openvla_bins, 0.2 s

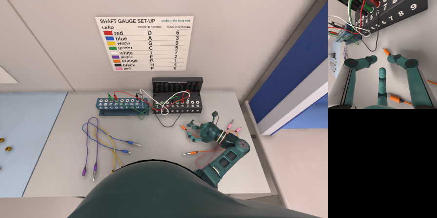R 143 105 799, -59 -3 80, 51 76 41, 30, tips 0 -23 152, 20 11 153, -20 12 152. Base. Camera 1646, 0 -56 -83

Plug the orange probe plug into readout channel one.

128 131 131 128 126 130 51 128 128 128 128 128 128 128 128 128 128 128 128
